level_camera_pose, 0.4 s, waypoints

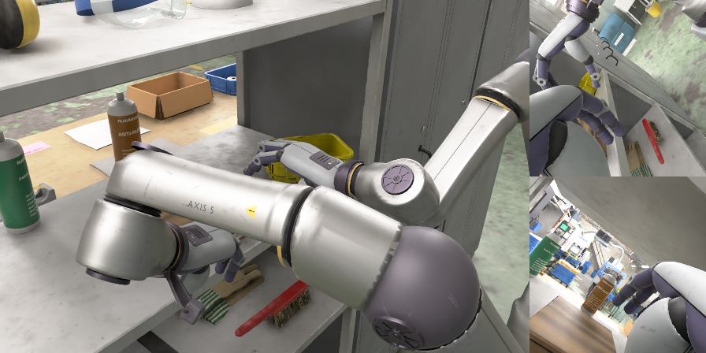R 10 424 733, -50 74 44, -56 -67 49, 84, tips 16 1 137, 27 101 138, 6 102 138, -16 102 134. L -83 482 556, -12 94 33, -65 18 -74, 60, tips 16 -13 137, 26 -89 138, 5 -90 138, -15 -90 134. Camera 1554, 0 47 88, 100 0 0
R502606433450574544444433549084t500500500i500500500m500500500r500500500 L479620389488594533435518426060t500500500i500500500m500500500r500500500

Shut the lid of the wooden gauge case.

done
